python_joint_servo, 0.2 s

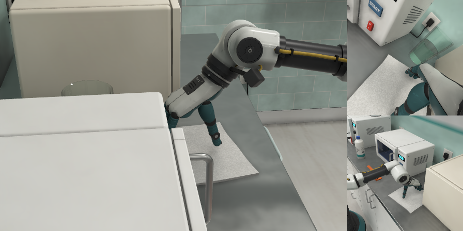R joints 15 57 81 68 -63 -20, 479 -553 29, 0 0 -100, 98 18 0, 96, tips 15 -12 123, 21 106 124, 4 106 125, -13 107 122, -28 104 102. Torso joints 369. Camera 598 287 565, -9 -87 -49, -99 11 0
arm.servo_j([0.256, 0.995, 1.419, 1.178, -1.102, -0.347])
arm.gripper.move(0.096)
arm.move_thumb(0.015, -0.012, 0.123)
arm.move_index(0.021, 0.106, 0.124)
arm.move_middle(0.004, 0.106, 0.125)
arm.move_ring(-0.013, 0.107, 0.122)
arm.move_little(-0.028, 0.104, 0.102)
torso.move(0.369)

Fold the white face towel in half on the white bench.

arm.servo_j([0.256, 0.986, 1.412, 1.170, -1.096, -0.354])
